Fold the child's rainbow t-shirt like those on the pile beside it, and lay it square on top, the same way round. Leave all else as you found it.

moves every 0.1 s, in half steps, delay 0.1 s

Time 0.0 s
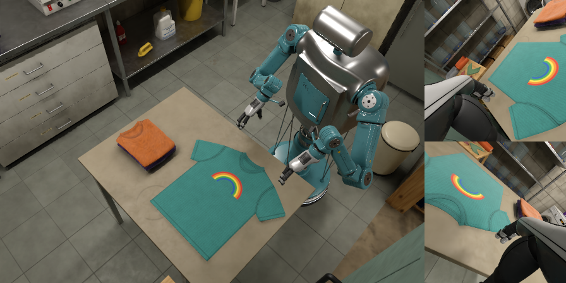C555 R555819505500600500414500449096t515488623i521606624m504606625e572814575 L588788415500600500586500551096t515512623i521394624m504394625e655794417

hold
R491492504
R478480507
R466472513
R460470516
R453468518
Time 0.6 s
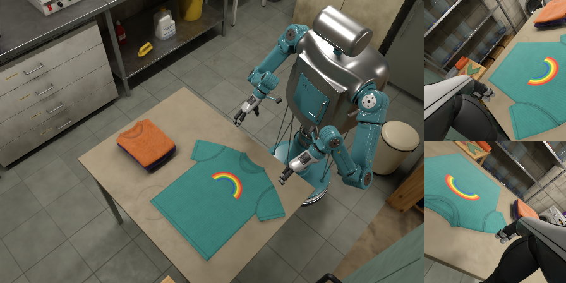C555 R549814507500600500414500449096t515488623i521606624m504606625e568812576 L588788415500600500586500551096t515512623i521394624m504394625e655794417

R448468521
R442466524
R437466525
R433468524
R431468526
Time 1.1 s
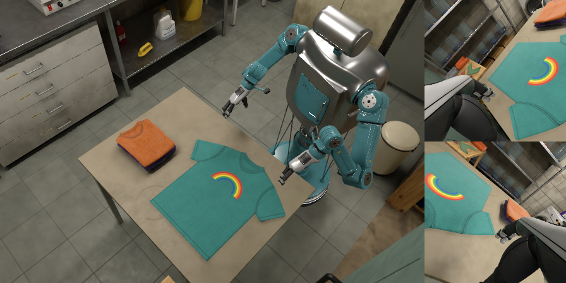C555 R534805513500600500414500449096t515488623i521606624m504606625e560807578 L588788415500600500586500551096t515512623i521394624m504394625e655794417

R425472527
R420474528
R416476529
R416476531
R415480535
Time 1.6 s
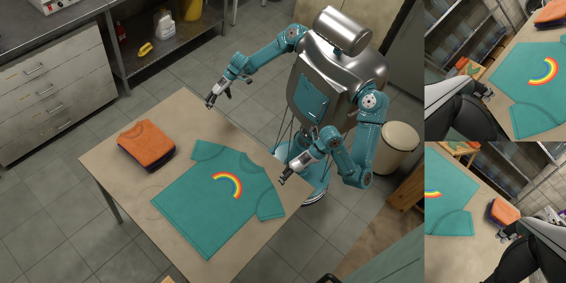C555 R513799521500600500414500449096t515488623i521606624m504606625e552800582 L588788415500600500586500551096t515512623i521394624m504394625e655794417

R417482535
R417486533
R416488531
R417488531
R420490530
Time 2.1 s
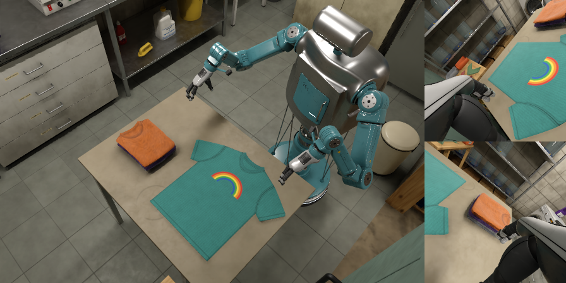C555 R491795530501600500414501449096t515488623i521606624m504606625e546792585 L588788415500600500586500551096t515512623i521394624m504394625e655794417

R422492528
R425494527
R427496525
R431496524
R438496523
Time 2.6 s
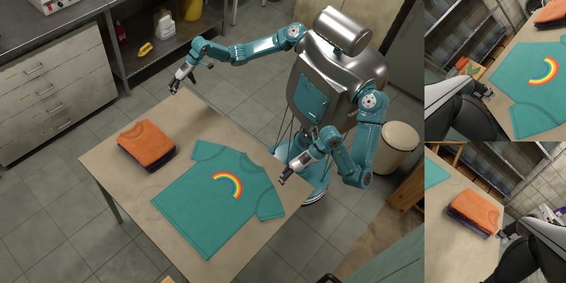C555 R471793537501600500414501449096t515488623i521606624m504606625e540783584 L588788415500600500586500551096t515512623i521394624m504394625e655794417

R442498522
R449498520
R453498516
R469498512
hold
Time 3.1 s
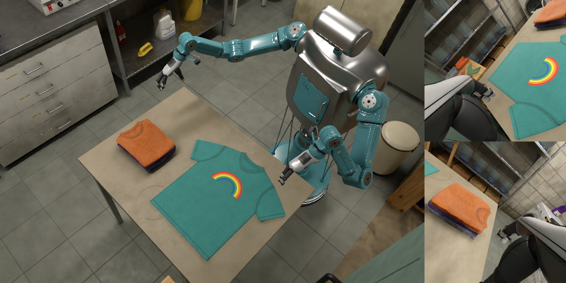C555 R458792542501600500414500449096t515488623i521606624m504606625e536775582 L588788415500600500586500551096t515512623i521394624m504394625e655794417

R498500500
hold
hold
hold
R500500500 B501498505
B502495513
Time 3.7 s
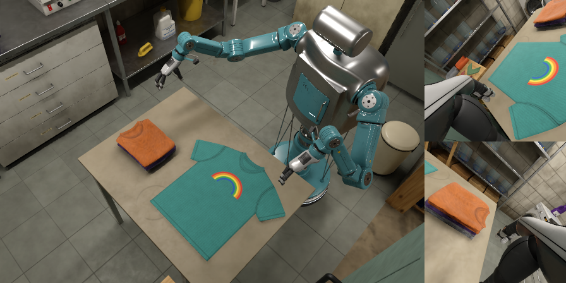C555 R458792541500600500414500449096t515488623i521606624m504606625e536775582 L588788415500600500586500551096t515512623i521394624m504394625e655794417

B504492522
B506489531
B507486539
B508483546
B510480553
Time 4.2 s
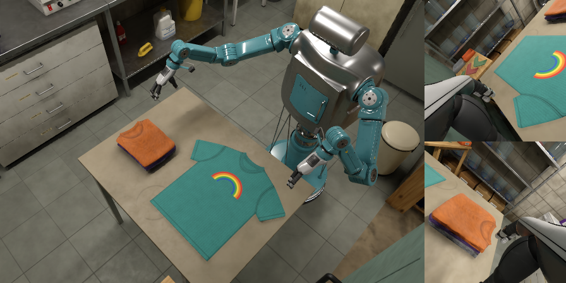C555 R452792520500600500421500438096t515488623i521606624m504606625e525775570 L598788411500600500579500562096t515512623i521394624m504394625e664794422

B511478559
B512477565
B514475570
B515473574
B515472577
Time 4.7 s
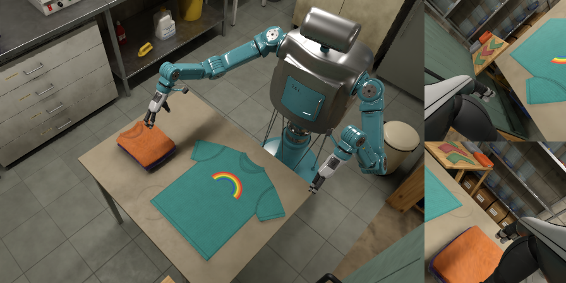C555 R449792477500600500439500421096t515488623i521606624m504606625e507775544 L618788408500600500561500580096t515512623i521394624m504394625e679794436

B515472579
B516471581
B516471581
B516471581
B515472579
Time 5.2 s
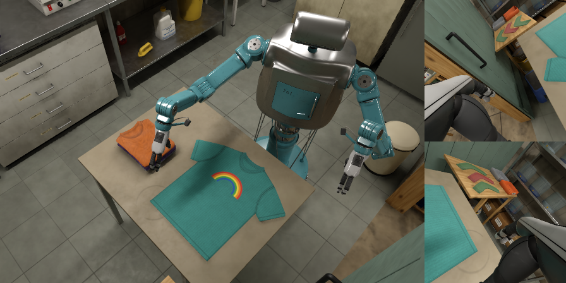C555 R460793426500600500466500406096t515488623i521606624m504606625e495775507 L642788412500600500534500594096t515512623i521394624m504394625e692795456

B515473577
B514474573
B513475569
B512477564
B511479558
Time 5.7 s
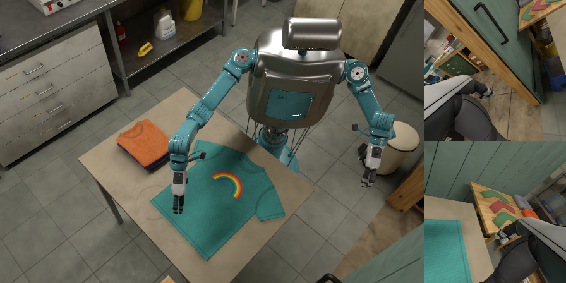C555 R483792385500600500493500400096t515488623i521606624m504606625e495775472 L662788421500600500507500600096t515512623i521394624m504394625e698794477

B510481551
B508484544
B506487536
B505489528
B504492520
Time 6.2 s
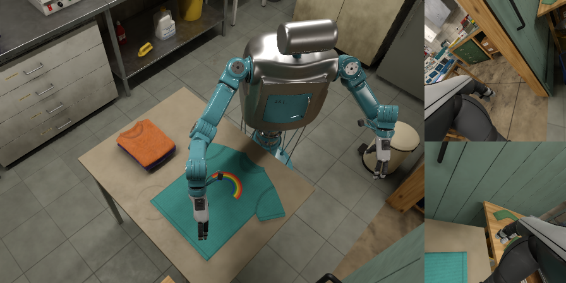C555 R501792365500600500509500400096t515488623i521606624m504606625e498775453 L672788428500600500491500600096t515512623i521394624m504394625e698794490

B502496512
hold
hold
hold
hold
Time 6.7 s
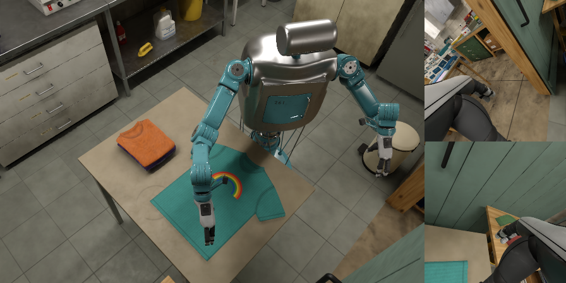C555 R504792363500600500511500401096t515488623i521606624m504606625e499775450 L673788429500600500489500599096t515512623i521394624m504394625e698794491

hold
hold
R498504502500498500500t500504501i500496501m500496500 L484502499500498500500t500496501i500504501m500504500e497498493
R496510501t500510501i500490501m500490500 L464504496500496500500t500490501i500510501m500510500e499492487
R494514501500496502500t500510501i500488501m500488500 L452504496500494500500t500490501i500512501m500512500e502484482
R494516501500496502500t500512500i500488500m500488500 L447506497500494500500t500488500i500512500m500512500e502480480
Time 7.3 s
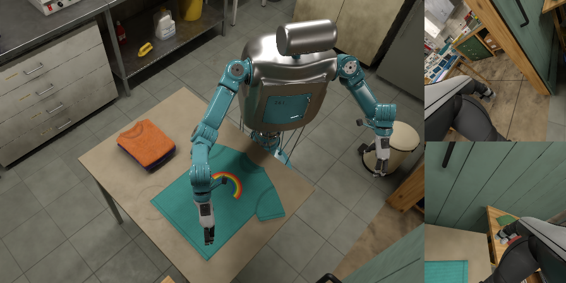C555 R503794363500600500512500401089t515495624i521598626m504599625e499776451 L668789429500600500487500599089t515505624i521402626m504401625e698793489

R495516503500496502500t500512500i500489500m500488500 L443508498500492500500t500488500i500511500m500512500e501476476
R493518503500494502500t500503500i500499500m500499500 L437510497500492502500t500497500i500501500m500501500e501472469
R493520503500494502500t500514500i500492500m500495500 L431510497500492502500t500486500i500508500m500505500e498464463
R494522501500494502500t500504500i500497500m500496500 L425510496500492500500t500496500i500503500m500504500e493458456
R494520501500494502500t500510500i500494500m500496500 L423514496500490500500t500490500i500506500m500504500e486456452
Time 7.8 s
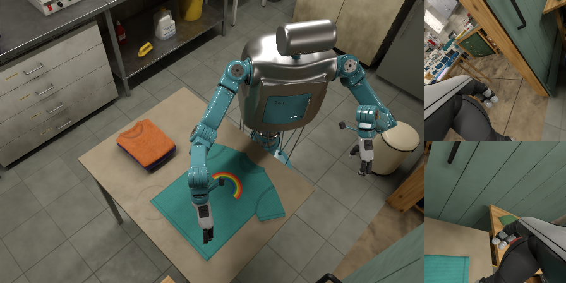C555 R502799363498600500517500401062t515510625i521585626m504588625e498778453 L652791428500600500479500598062t515490625i521415626m504412625e698784480

R493522503500494502500t500498500i500501500 L423520498500490502500t500502500i500499500e478458452
R493524503500494502500i500501500m500499500 L420522499500490502500i500499500m500501500e470458449
R493524503500494502500 L416520500500490502500e461454444
R491524502498492502500 L416520502500490502500e451454444
R491524502498492502500 L415522504500490502500e442456448
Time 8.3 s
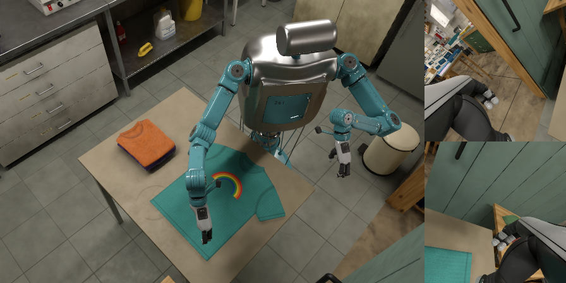C555 R500805364496600499523500403059t515510625i521584626m504585625e497780454 L630796428500600500470500595059t515490625i521416626m504415625e688773466

R491526502500494502500 L417524506500490500500e433462451
R493526503500494502500 L416526508502488500500e425468457
R493528503500492502500 L416528508502488502500e420478464
R491524502500492502500 L414528508500490502500e417480470
R491524504500492502500 L418532509500490500500e418478474
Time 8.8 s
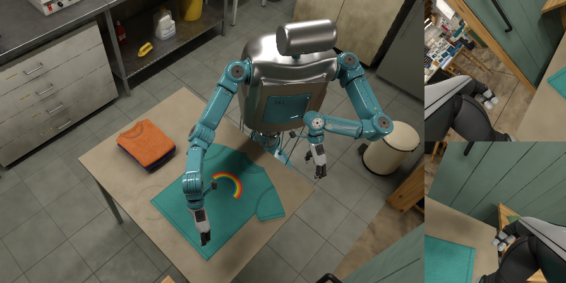C555 R497811364494600498530499404059t515510625i521584626m504585625e496782456 L608803430500600500460500592060t515490625i521416626m504415625e668765455

R491524504500494502500 L422532510500490500500e418488482
R489524502500494502500 L425534514500490502500e418508492
R491524502500494502500 L424534518500490502500
R491522502500494502500 L429536517500490500500
R493522503500494502500 L433536516500492500500
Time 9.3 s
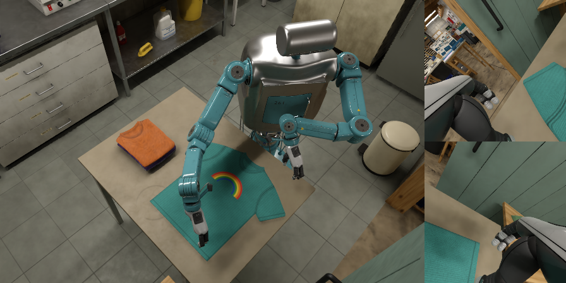C555 R495818365492600497535500406059t515510625i521584626m504585625e495784457 L588812434500600500452500588060t515490625i521416626m504415625e646767454

R493520503500494502500 L439534515500492502500
R493520503500494502500 L446530515500492502500
R494518501500494502500 L450530516500492500500
R496516501 L453528516498494500500
R498516502500496502500 L458526515498494502500
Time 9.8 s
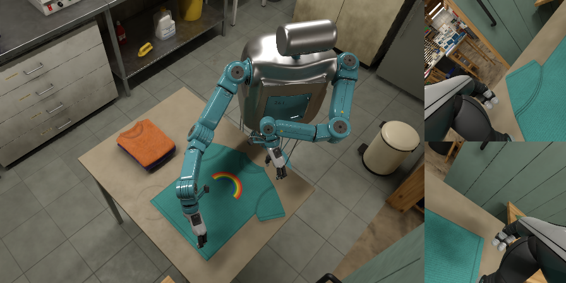C555 R493823365491600496540500408059t515510625i521584626m504585625e495784458 L573821438500600501445500584060t515490625i521416626m504415625e630772458

R497514503 L466522513500496502500e464504515
R498508502 L480514508
hold
L500502500500500500500
hold
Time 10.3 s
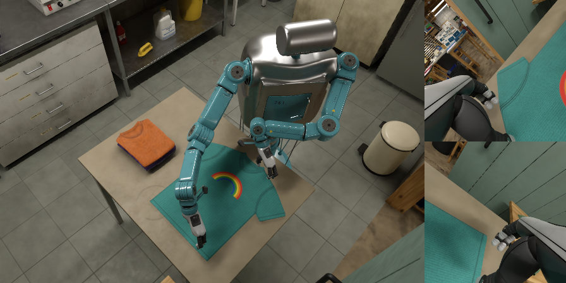C555 R493825366490599496541500409059t515510625i521584626m504585625e495785458 L567825440500600500443500582060t515490625i521416626m504415625e625773460

hold
R502512500500498500500 L502512498
R504526501 L505526497
R506536501 L505536495e504526509
R506538501 L503540497e503534513
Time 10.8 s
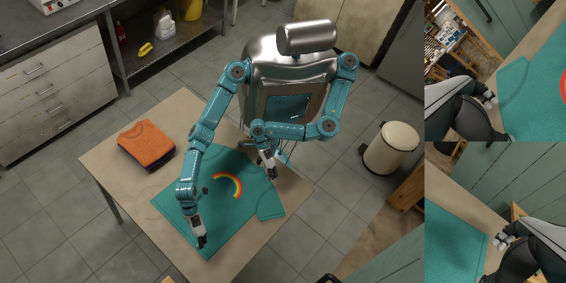C555 R493829366490599496542500409059t515510625i521584626m504585625e496786458 L567828440500600500443500582060t515490625i521416626m504415625e625776461

R505536503498500500500 L501538496e501532513
R505532503 L501532496e501526513
R504518501 L502518500e502516509
hold
L500500500
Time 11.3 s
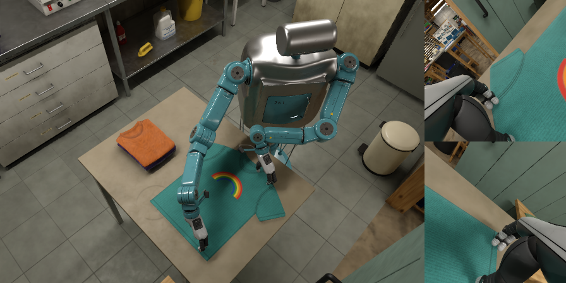C555 R494836366490599495542499409059t515510625i521584626m504585625e497788459 L568836439500600500443500582060t515490625i521416626m504415625e626781464

hold
hold
R500502500 L500500500
R500504500 L500504500
R500506500 L500506500
R500506500 L500506500
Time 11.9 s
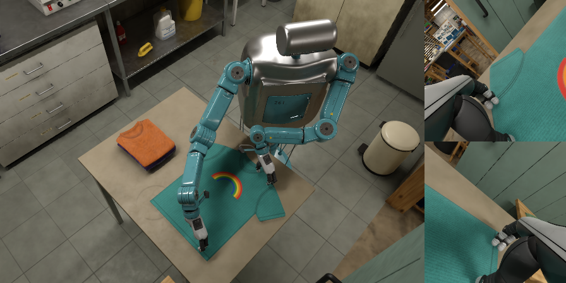C555 R494837366490599495542499409059t515510625i521584626m504585625e497788459 L568837439500600500443500582060t515490625i521416626m504415625e626781464

R498508500 L500506500
R498508500 L500506500
R500506500 L500506500
R500506500 L500506500
R500508500 L500506502
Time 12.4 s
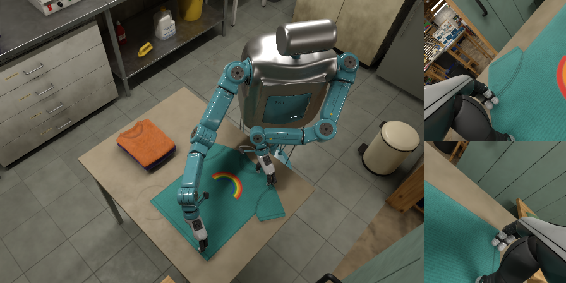C555 R494838366490599495542499409059t515510625i521584626m504585625e498788459 L568838439500600500443500582060t515490625i521416626m504415625e626782464

R500506500 L500506502
R500506500 L500506500
R498508500 L500506498
R498508500t500499500 L500506498
hold
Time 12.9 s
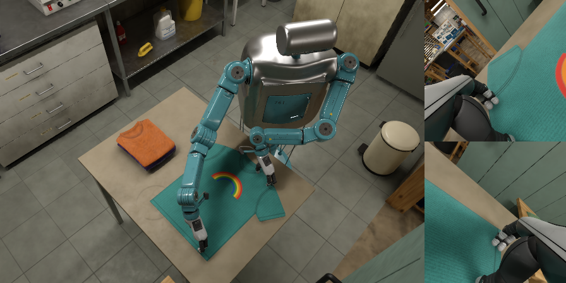C555 R494839366491599495542499409060t515509625i521584626m504585625e498788459 L568839439500600500443500582060t515490625i521416626m504416625e626783465

hold
Lt500501500
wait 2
L500506500i500500499
Ri500500499
Rt500500499
hold
R500508500
Lt500501499
Rt500504501i500496501m500497500 Lt500498500i500504501m500503501
Rt500507501i500494501m500495500 Lt500495500i500506501m500505500
R498508502m500495500
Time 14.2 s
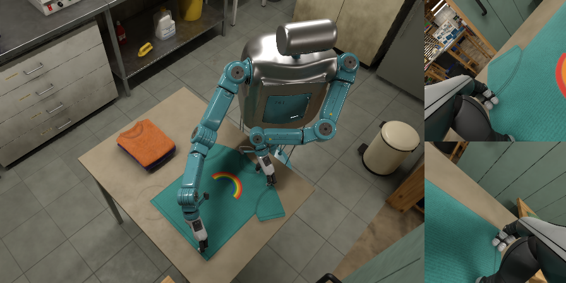C555 R494839366491599494542499409057t515510624i521582625m504582625e498788459 L568839439500600500443500582057t515490624i521418625m504417625e625783465

R498510502i500495500m500495500 Lt500495500i500505500m500505500
Rt500504500i500495500m500495500 Lt500495500i500505500m500505500
Rt500504500i500495500m500495500 Li500505500m500505500
Ri500495500m500495500 L500508498t500496500i500505500m500505500
R500508500t500505500i500495500m500495500 Lt500496500i500505500m500505500
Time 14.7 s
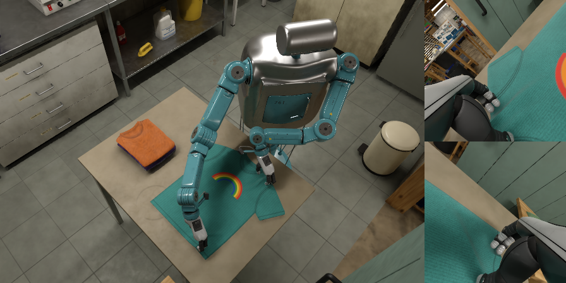C555 R494839366491599494542499409047t515513625i521576625m504575625e498788459 L568839439500600500443500582046t515485624i521423626m504425625e625783465

Ri500495500m500495500 L500506500t500495500i500506500m500505500
Rt500505500i500495500m500495500 Li500506500m500505500
R498510502t500505500i500495500m500495500 Lt500495500i500506500m500505500
Rt501506500i500495500m500495500 Lt500495500i500506500m500505500
R498508502t501506500i500495500m500495500 Lt500495500i500506500m500505500
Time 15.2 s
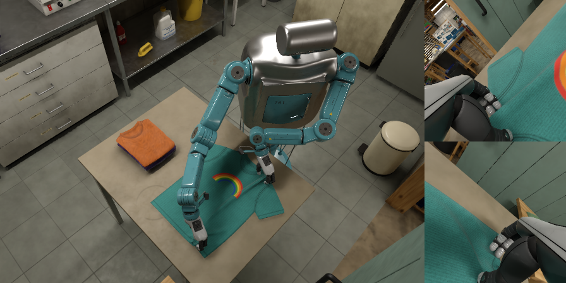C555 R494839366491599494542499409036t515517625i521570625m504567626e498788459 L568839439500600500443500582035t515481625i521431626m504432625e625783465

Rt500506500i500495500m500495500 Lt500495500i500506500m500505500
Rt500507500i501495500m500494500 Lt500495500i500506500m500505500
Rt500507500i501495500m500494500 Lt500494500i500507500m500505500
Rt500507500i500495500m500494500 Lt500494500i500507500m500505500
Rt500508500i500495500m500494500 Lt500494499i500507499m500505500
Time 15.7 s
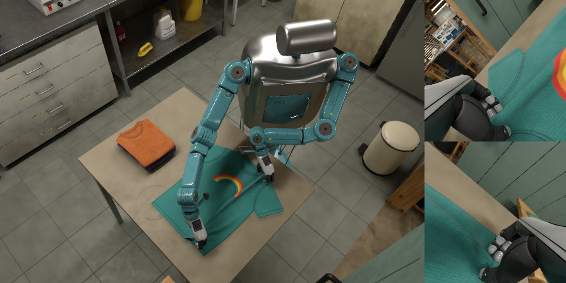C555 R494839366490599495542499409022t515524625i521563626m504559626e498788459 L568839439500600500443500582020t515475625i521439626m504439625e625783465

R500510500t500508500i500494500m500494500 Lt500494499i500507499m500505500
Rt500508499i500494500m500494499 Lt500494500i500507500m500505500
Rt501509499i500494500m500494499 L500506498i500505500m500505500
Rt501509499i500494500m500494500 Lt499496500i500506499m500505500
Ri500494500m500495500 Lt499494500i500507499m500505500
